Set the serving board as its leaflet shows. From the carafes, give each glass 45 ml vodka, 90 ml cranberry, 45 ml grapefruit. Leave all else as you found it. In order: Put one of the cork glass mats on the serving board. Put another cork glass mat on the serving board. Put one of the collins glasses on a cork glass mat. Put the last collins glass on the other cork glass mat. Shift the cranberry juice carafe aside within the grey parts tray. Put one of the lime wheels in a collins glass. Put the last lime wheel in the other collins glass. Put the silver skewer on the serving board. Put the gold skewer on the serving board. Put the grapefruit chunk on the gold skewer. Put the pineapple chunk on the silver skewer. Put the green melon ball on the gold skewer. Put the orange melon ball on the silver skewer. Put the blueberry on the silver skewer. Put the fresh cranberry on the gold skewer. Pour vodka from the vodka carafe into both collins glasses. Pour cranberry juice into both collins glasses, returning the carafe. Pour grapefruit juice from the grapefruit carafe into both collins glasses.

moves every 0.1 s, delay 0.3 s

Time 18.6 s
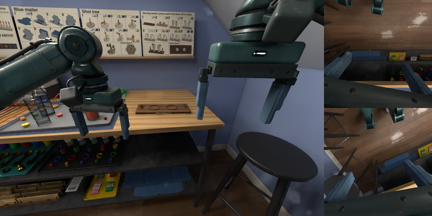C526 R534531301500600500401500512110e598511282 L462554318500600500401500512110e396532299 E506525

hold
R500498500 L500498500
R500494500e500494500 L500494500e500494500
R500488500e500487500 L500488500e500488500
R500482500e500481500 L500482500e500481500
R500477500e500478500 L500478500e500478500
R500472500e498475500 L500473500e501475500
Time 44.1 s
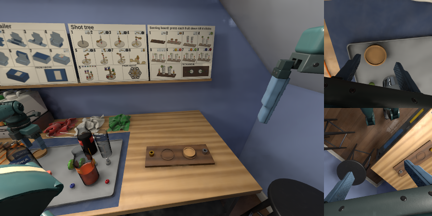C529 R557530286500600500410500544110e610510246 L345616359500600500599500485073e383548295 E526529

L500501499
hold
L500500500
L500501500
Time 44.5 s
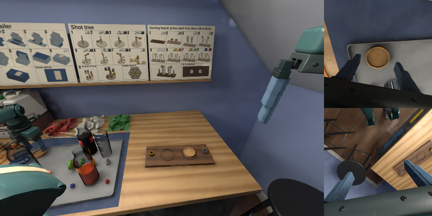C529 R557530286500600500410500544110e610510246 L344619358500600500599500487073e384548297 E526529

L500507500
L500513499
L500514499
L499511500
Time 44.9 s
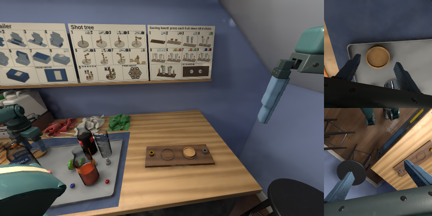C529 R557530286500600500410500544110e610510246 L344620358500600500599500487073e384548297 E526529

L500508500
L500506500
hold
L500501500
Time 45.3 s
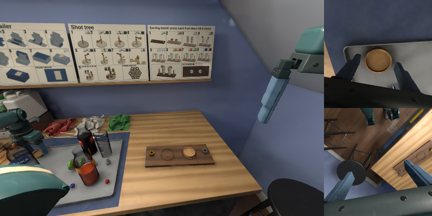C529 R557530286500600500410500544110e610510246 L344625358500600500599500487073e385550299 E526529

hold
L500500500500500500474
hold
hold
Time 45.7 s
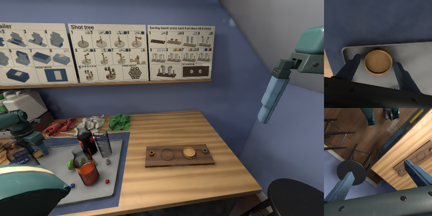C529 R557530286500600500410500544110e610510246 L344626358500600500599500487073e385550299 E526529

hold
hold
hold
L500496500
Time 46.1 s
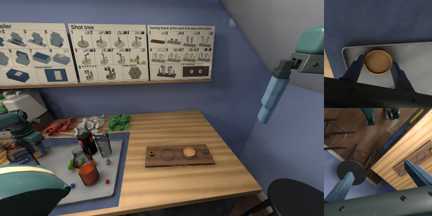C529 R557530286500600500410500544110e610510246 L344626358500600500599500487057e385550299 E526529

L500489499
L499486499
L499487499
L500491500
L500493500
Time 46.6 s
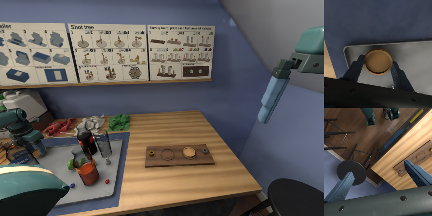C529 R557530286500600500410500544110e610510246 L344623358500600500599500487057e385550298 E526529

L500496500
hold
hold
hold
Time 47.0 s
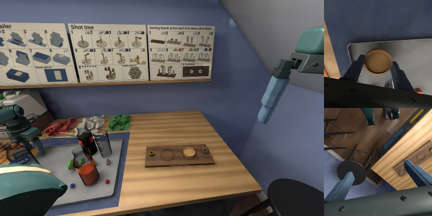C529 R557530286500600500410500544110e610510246 L344619358500600500599500487057e384548296 E526529

L508491500500504500500
L518480500500507500500
L529471500500511500500
L536467500500514500500e489497476
L540464500500516500500e491499480
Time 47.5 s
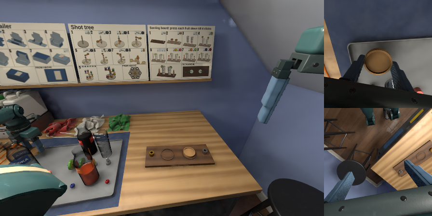C529 R557530286500600500410500544110e611510246 L345618357500600499599500485057e383548295 E526529

L540462501500517499500e494500487
L541462501499517499500e498499494
L543463501499517499500
L543462501499517500500
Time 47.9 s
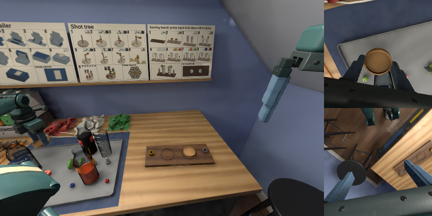C529 R557530286500600500410500544110e610510246 L358604358499600500594501467057e378545285 E526529

L543462501500517500500
L543465501500517499500
L544469500499517499500
L548476498499517499500
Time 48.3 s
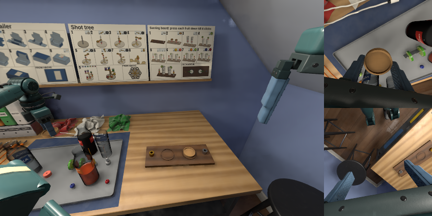C529 R557530286500600500410500544110e610510246 L376589358499600500583500445057e378545284 E526529

L552483497500517500500
L554491497500517500500
L555497498499517500500
L556500500499517499500
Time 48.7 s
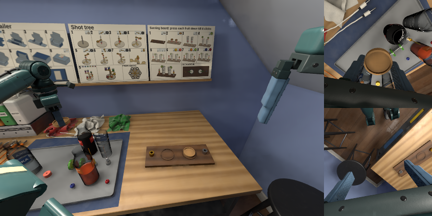C529 R557530286500600500410500544110e610510246 L394576358500600500567500426057e379545288 E526529

L556501501500517499500
L557501500500517499500
L557500499500516500500
Re500500500 L556500499500516500500e521496528
